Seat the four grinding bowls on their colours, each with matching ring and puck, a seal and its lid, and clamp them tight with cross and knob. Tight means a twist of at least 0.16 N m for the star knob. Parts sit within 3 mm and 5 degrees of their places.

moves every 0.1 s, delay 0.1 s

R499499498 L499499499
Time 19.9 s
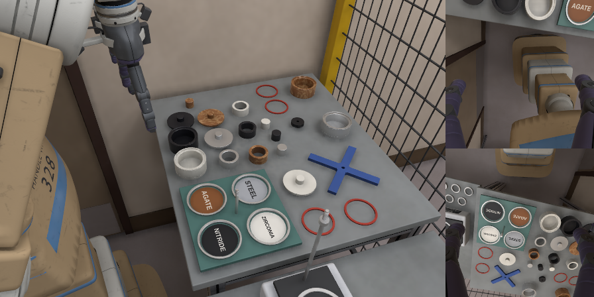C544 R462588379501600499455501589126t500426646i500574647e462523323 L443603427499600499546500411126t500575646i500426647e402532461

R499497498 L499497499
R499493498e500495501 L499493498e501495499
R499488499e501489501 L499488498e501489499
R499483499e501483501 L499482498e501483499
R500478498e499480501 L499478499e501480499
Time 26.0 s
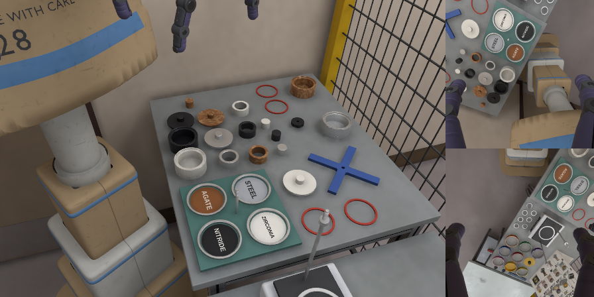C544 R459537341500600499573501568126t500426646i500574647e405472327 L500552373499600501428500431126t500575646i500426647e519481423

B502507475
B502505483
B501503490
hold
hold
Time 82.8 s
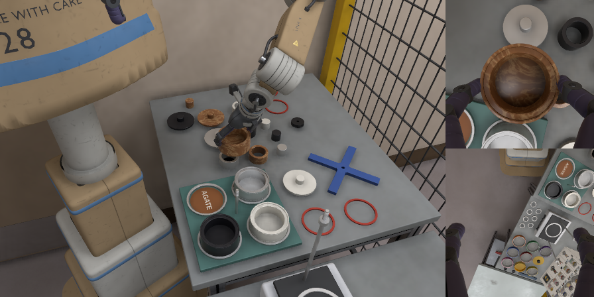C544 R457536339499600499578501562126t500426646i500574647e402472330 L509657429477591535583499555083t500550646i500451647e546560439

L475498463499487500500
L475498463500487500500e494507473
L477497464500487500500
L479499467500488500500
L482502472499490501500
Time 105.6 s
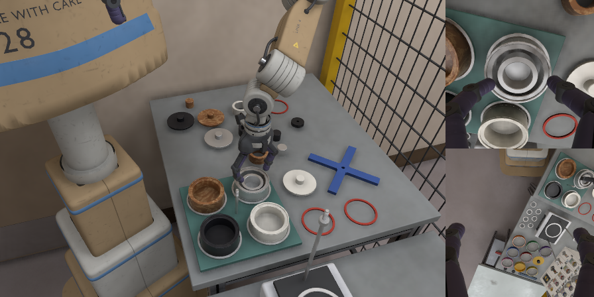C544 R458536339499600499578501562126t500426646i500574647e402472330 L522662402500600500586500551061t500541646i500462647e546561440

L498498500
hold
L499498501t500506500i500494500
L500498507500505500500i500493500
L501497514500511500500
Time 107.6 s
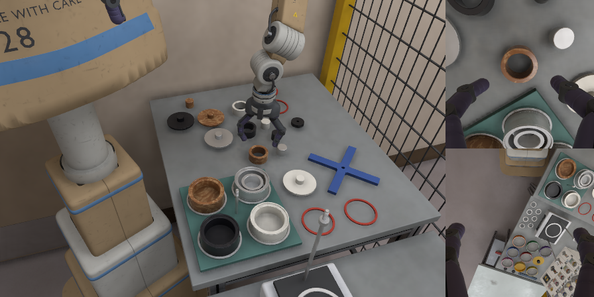C544 R457536339499600499578501562126t500426646i500574647e402472330 L527665434499600500596500470073t500545646i500455646e543550467

L500512502
L499508501500500499500
L498504500
hold
L499499500500500500500
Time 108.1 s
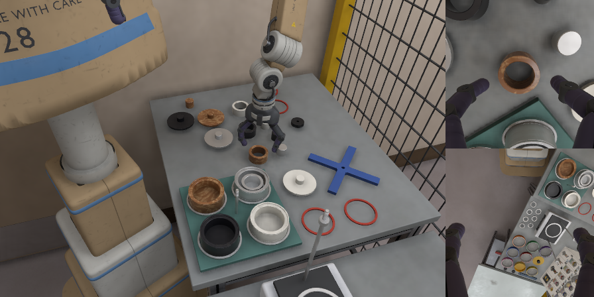C544 R457536339499600499578501562126t500426646i500574647e402472330 L528670435500600499595500469073t500545646i500455646e543553465

hold
hold
L498501500
L498504500
L498507500
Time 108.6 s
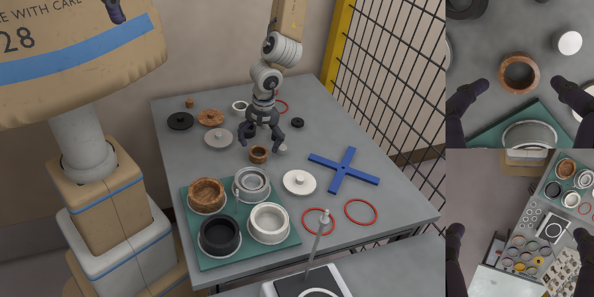C544 R457536339499600499578501562126t500426646i500574647e402472330 L528671435500600499595500469073t500545646i500455646e543554465

L498508500
L498507499
L499506500
L499505500
L499503500
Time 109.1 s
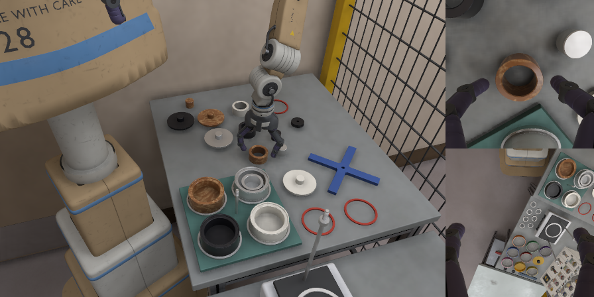C544 R457536339499600499578501562126t500426646i500574647e402472330 L528675435500600499595500469073t500545646i500455646e543557463

hold
L499499500
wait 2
L498498501
L498497502
hold
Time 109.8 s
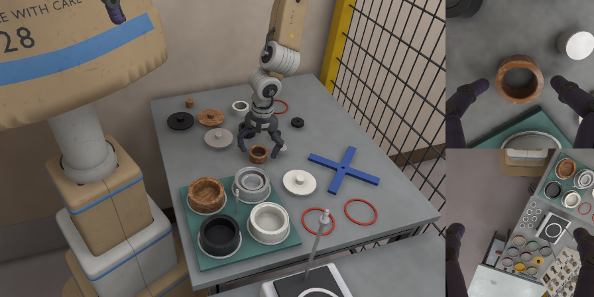C544 R457536339499600499578501562126t500426646i500574647e402472330 L527676435500600499595500469073t500545646i500455646e543558462

L499498501
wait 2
Lt500494500i500505500
hold
Li500505500
Lt500495500i500505500
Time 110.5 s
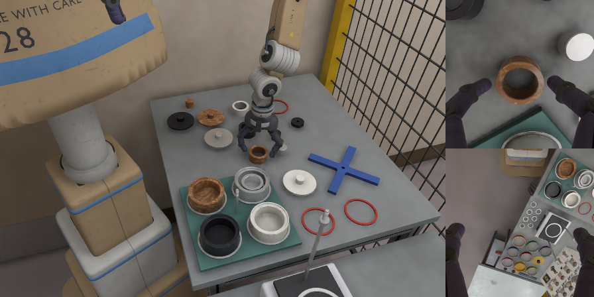C544 R457536339499600499578501562126t500426646i500574647e402472330 L528676435500600499595500469065t500540646i500459646e543557463

Lt500495500i500505500
Li500505500
Lt500495500i500505500
Li500505500
Lt500500501i500501500
Lt500497499i500506499
Lt500493499i500511498
Lt500491498i500514497
hold
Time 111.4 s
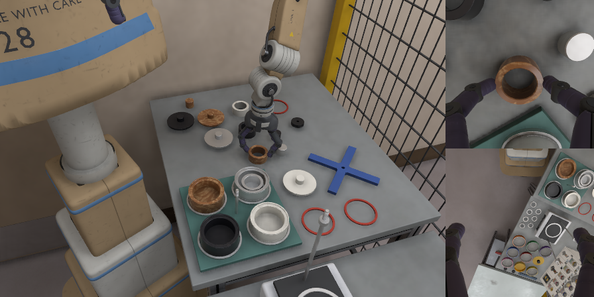C544 R457536339499600499578501562126t500426646i500574647e402472330 L528676435500600499595500469052t500534646i500466646e543557463

Lt500490498i500514497
Li500514498
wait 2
L499495501
L499492501
L499488500
L499485499
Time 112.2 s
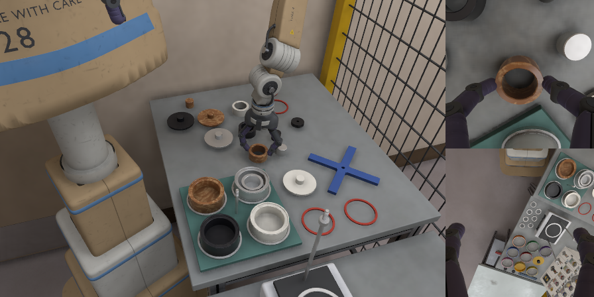C544 R457536339499600499578501562126t500426646i500574647e402472330 L528674435500600499595500469051t500534646i500466647e543556464

L499481499
L499477499
L499473500
L498470500
L494470496500499500500
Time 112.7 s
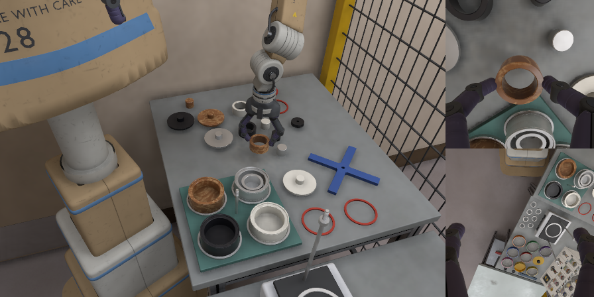C544 R457536339499600499578501562126t500426646i500574647e402472330 L528663435500600499595500469051t500534646i500466647e543550468

L488473489500497500500
L480482479500494500500e508502484
L474492472501492500500
L472498467501491500500
L471500466500490500500
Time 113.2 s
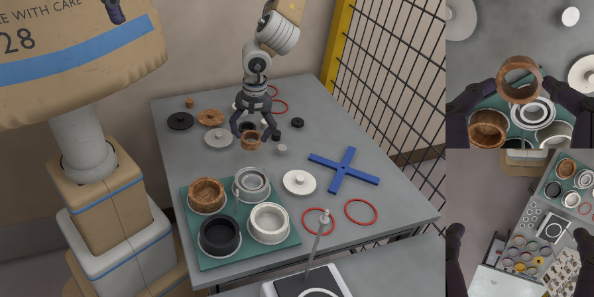C544 R457537339499600499578501562126t500426646i500574647e402472330 L519654425500600499598500478051t500534646i500466647e545549464

L472500468500490500500
L473499470500491500500
L474499471500491500500
L474499472500491500500
L475498474501492500500
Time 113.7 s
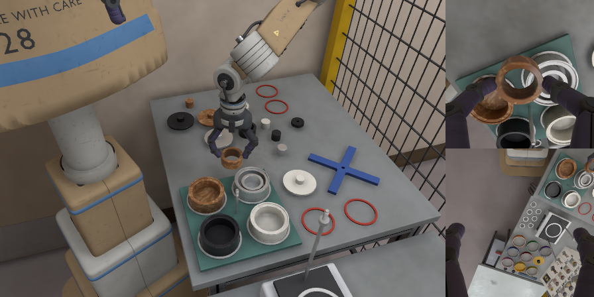C544 R457536339499600499578501562126t500426646i500574647e402472330 L506655409500600499600500494051t500534646i500466647e547559440

L476498475500493500500
L477498476500493500500e489506460
L478498478500493500500e489501460
L482500481500494500500e489498464
L485503484500495500500
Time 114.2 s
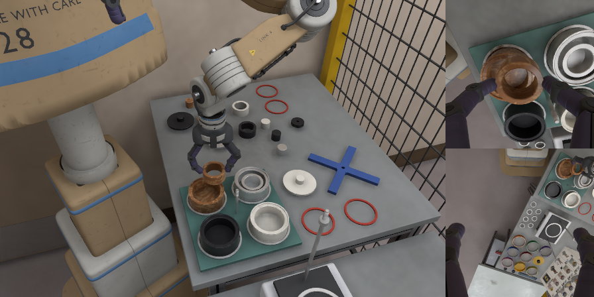C544 R457536339499600499578501562126t500426646i500574647e402472330 L495655397500600499600500507051t500534646i500466647e541564417

L489508489500497500500
L492513494500498500500
L495514497
L497512499
L499510499
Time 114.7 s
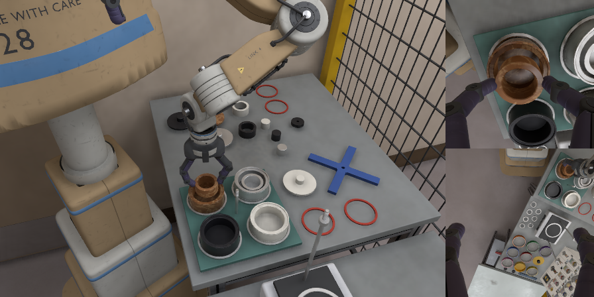C544 R457536339499600499578501562126t500426646i500574647e402472330 L491661392500600500599500512051t500534646i500466647e536568410

L499508500
L499506500
L498503501
L498501500
hold
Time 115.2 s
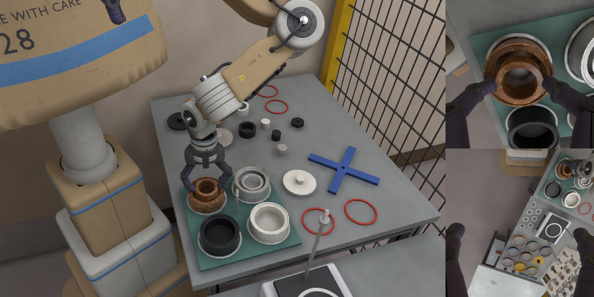C544 R457536339499600499578501562126t500426646i500574647e402472330 L491665392500600499599500512051t500534646i500466647e536570411

L499498500
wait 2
L498499500
L498500500
L497501501
hold
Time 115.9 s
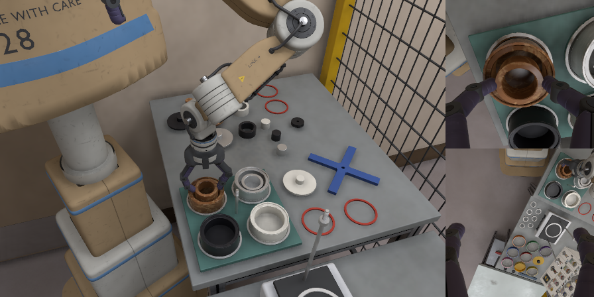C544 R457537339499600499578501562126t500426646i500574647e402472330 L491665392500600499599500512051t500534646i500466647e535571411

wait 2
L499499500t500495499i500507499
Lt500501500i500501500
Lt500502500i500498500
Lt500504500i500496500
Li500497500
hold
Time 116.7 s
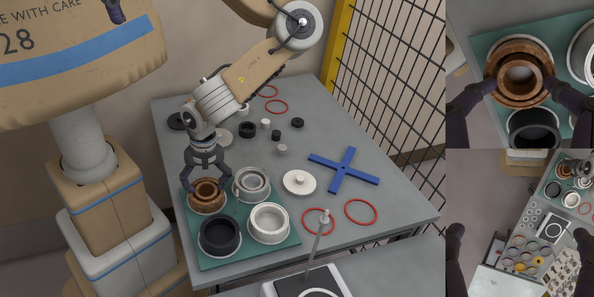C544 R457537339499600499578501562126t500426646i500574647e402472330 L491666392500600499599500512056t500536646i500464647e535571412

hold
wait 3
L499495500t500508500i500494500
L499491500t500509500
L499486502t500507500
L500484505t500501500
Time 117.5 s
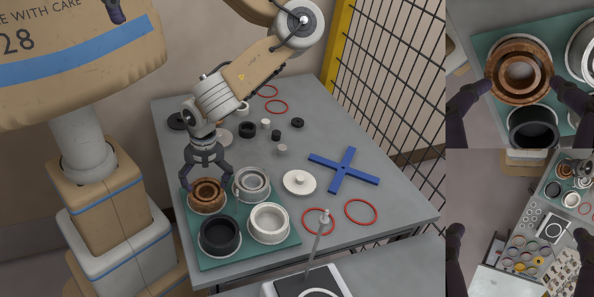C544 R457537339499600499578501562126t500426646i500574647e402472330 L491664392500600499599500512070t500545646i500458647e536570411

L502485514500502500500
L505489523500504500500i500499500
L509493532500505500500
L512496538501506500500
L514498543501507500500
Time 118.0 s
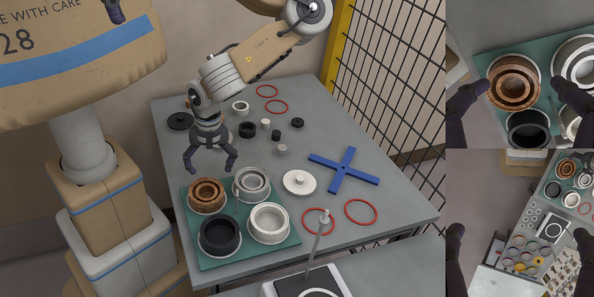C544 R457536339500600499578501562126t500426646i500574647e402472330 L494658403500600499600500506072t500545646i500456647e540567418

L515498545500508500500
L516497548500508500500
L517497548500508500500
L519498547500508500500
L520499546499509500500
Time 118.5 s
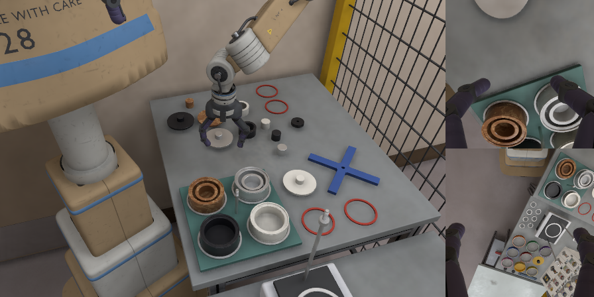C544 R458536339499600499578501562126t500426646i500574647e402472330 L503658427500600500600500492072t500545646i500456647e545560450

L520499544499509500500
L520500542499508499500
L518500538499508499500
L516500536499507500500
L516500534500507500500
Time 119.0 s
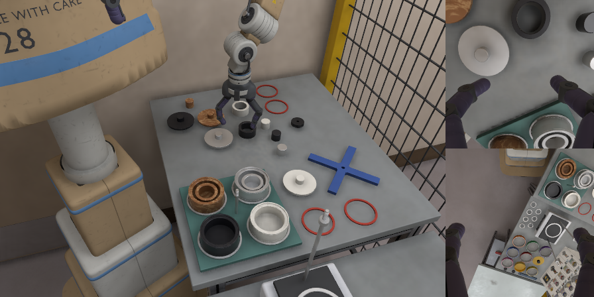C544 R457536339499600499578501562126t500426646i500574647e402472330 L514658449500600500598500478072t500545646i500456647e539545477

L514502530500506500500
L512506526500505500500
L509510521500504500500
L506514513
L503517506
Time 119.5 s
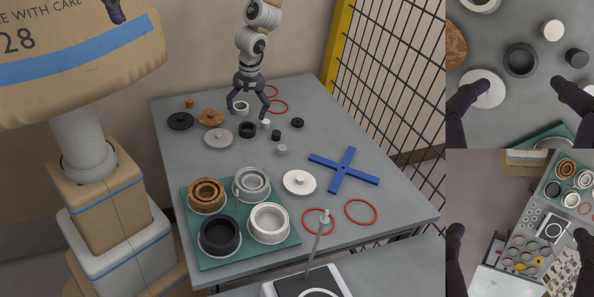C544 R457536339499600499578501562126t500426646i500574647e402472330 L520662462499600500595500469072t500545646i500456647e535539483

L500516502
L498512501
L498508500
L498505499
hold
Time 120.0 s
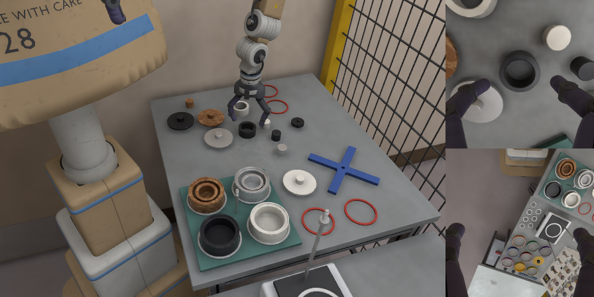C544 R457536339499600499578501562126t500426646i500574647e402472330 L521670463499600500595500469072t500545646i500456647e537546479

hold
hold
L499502501
L500506501
L500509501
L500510500
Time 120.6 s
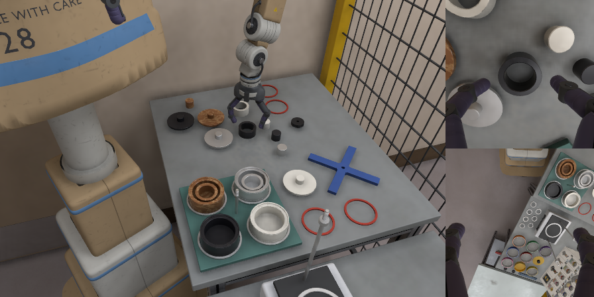C544 R457536339499600499578501562126t500426646i500574647e402472330 L521672464499600500595500469072t500545646i500456647e538548478

L499508501
L499505501
hold
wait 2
L498499500
L498499499
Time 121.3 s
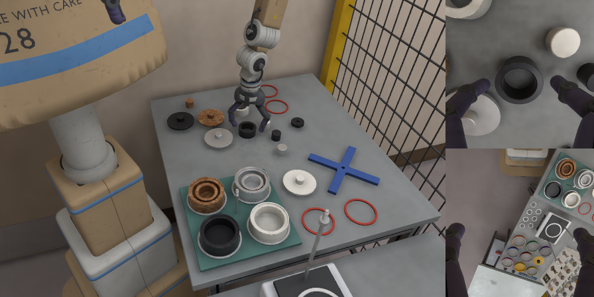C544 R457536339499600499578501562126t500426646i500574647e402472330 L521675464500600500595500469072t500545646i500456647e538551476

hold
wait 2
Lt500495500i500505500
hold
Lt500495500i500505500
Lt500495500i500505500
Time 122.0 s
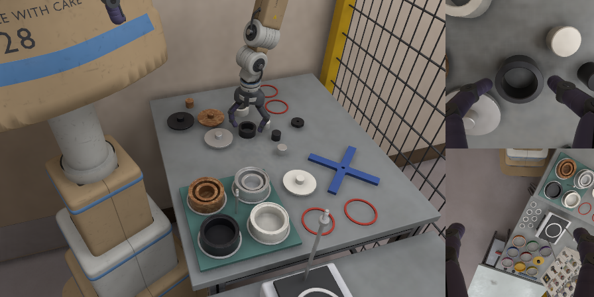C544 R457536339499600499578501562126t500426646i500574647e402472330 L521676464500600500595500469064t500541646i500460647e538551476

Lt500495500i500505500
Lt500495500i500505500
Lt500495500i500505500
Lt500499500i500501500
Lt500497499i500506499
Lt500494499i500511498
Lt500491498i500515497
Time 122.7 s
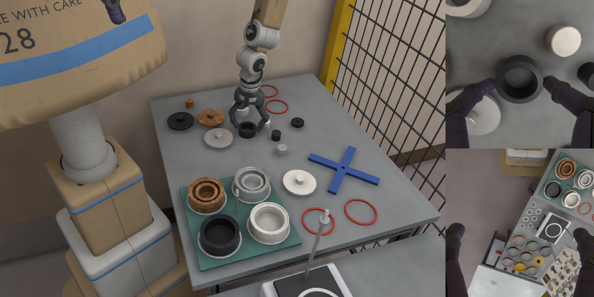C544 R457536339499600499578501562126t500426646i500574647e402472330 L521676464499600500595500469055t500535646i500464647e538551476

hold
Lt500490498
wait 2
L498496501
L498493501
L499488501
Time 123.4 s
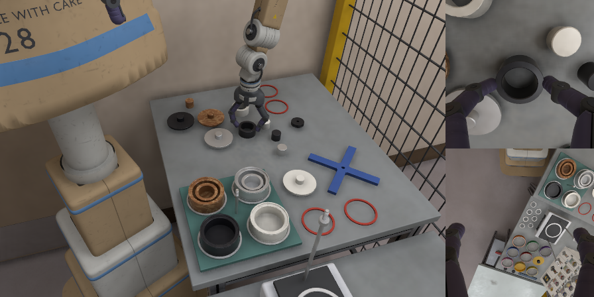C544 R457537339499600499578501562126t500426646i500574647e402472330 L521675464499600500595500469052t500535646i500466646e538551476

L500484500
L499480500
L498477500
L498474500
L498470499499501500500
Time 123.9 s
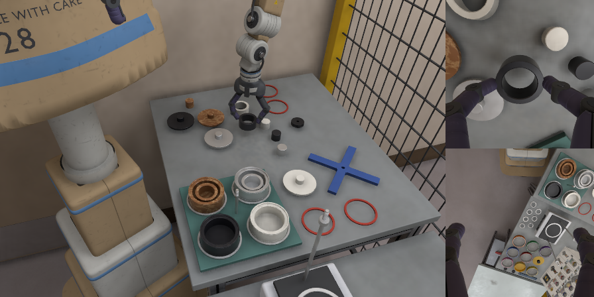C544 R457537339499600499578501562126t500426646i500574647e402472330 L521666464500600500595500469052t500535646i500466646e537544481

L496470494500502500500
L493473485500503500500
L487483474500505500500
L482492465500508500500
L479497460500509500500
